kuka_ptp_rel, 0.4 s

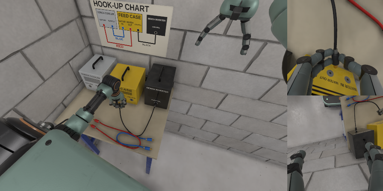R joints 110 -22 3 8 -111 -66, 624 4 1372, 0 0 -100, 0 100 0, 126, tips 0 -75 146, 12 74 147, -12 74 147. L joints 7 29 93 26 -94 -52, 481 411 917, 11 5 -99, -60 80 -3, 10, tips 0 15 144, 12 -12 146, -12 -12 146. Torso joints 846. Base. Camera 123 39 1603, 57 31 -77, 47 -88 0

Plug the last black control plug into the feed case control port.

R: PTP_REL {A1 -0.21, A2 -0.03, A3 0.36, A4 -0.07, A5 -0.16, A6 0.04}
L: PTP_REL {A1 6.24, A2 -7.78, A3 -9.55, A4 -6.64, A5 2.11, A6 -26.05}
L: GRIP(0.0)
